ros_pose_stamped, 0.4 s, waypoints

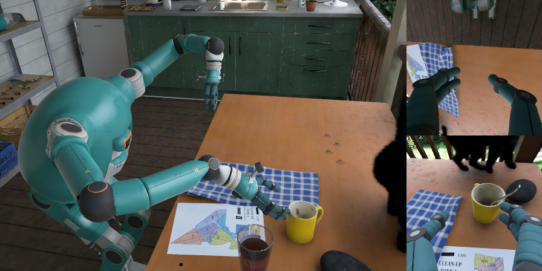R 736 -207 103, 83 19 -52, 23 -97 1, 91, tips 0 -55 146, 12 53 147, -12 54 147. L 442 237 170, 0 -35 -94, 1 94 -35, 50, tips 0 34 146, 12 -33 147, -12 -33 147. Camera 736 -1013 783, -22 83 -50, 97 24 -4
right_pose: {position: {x: 0.7365, y: -0.2069, z: 0.1027}, orientation: {x: -0.866, y: -0.106, z: -0.486, w: 0.053}}
right_gripper: {position: 0.0911}
right_thumb: {thumb_x: 0.0000, thumb_y: -0.0548, thumb_z: 0.1457}
right_index: {index_x: 0.0115, index_y: 0.0533, index_z: 0.1469}
right_middle: {middle_x: -0.0115, middle_y: 0.0536, middle_z: 0.1467}
left_pose: {position: {x: 0.4419, y: 0.2367, z: 0.1704}, orientation: {x: 0.003, y: 0.984, z: -0.177, w: 0.003}}
left_gripper: {position: 0.0499}
left_thumb: {thumb_x: 0.0000, thumb_y: 0.0341, thumb_z: 0.1457}
left_index: {index_x: 0.0115, index_y: -0.0329, index_z: 0.1468}
left_middle: {middle_x: -0.0115, middle_y: -0.0327, middle_z: 0.1466}

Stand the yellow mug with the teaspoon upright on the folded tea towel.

right_pose: {position: {x: 0.7537, y: -0.2309, z: 0.0937}, orientation: {x: -0.852, y: -0.099, z: -0.510, w: 0.069}}
right_gripper: {position: 0.1003}
right_thumb: {thumb_x: 0.0000, thumb_y: -0.0597, thumb_z: 0.1458}
right_index: {index_x: 0.0115, index_y: 0.0583, index_z: 0.1469}
right_middle: {middle_x: -0.0115, middle_y: 0.0586, middle_z: 0.1467}
left_pose: {position: {x: 0.4418, y: 0.2368, z: 0.1705}, orientation: {x: 0.003, y: 0.984, z: -0.177, w: 0.003}}
left_gripper: {position: 0.0501}
left_thumb: {thumb_x: 0.0000, thumb_y: 0.0344, thumb_z: 0.1457}
left_index: {index_x: 0.0115, index_y: -0.0333, index_z: 0.1468}
left_middle: {middle_x: -0.0115, middle_y: -0.0331, middle_z: 0.1466}
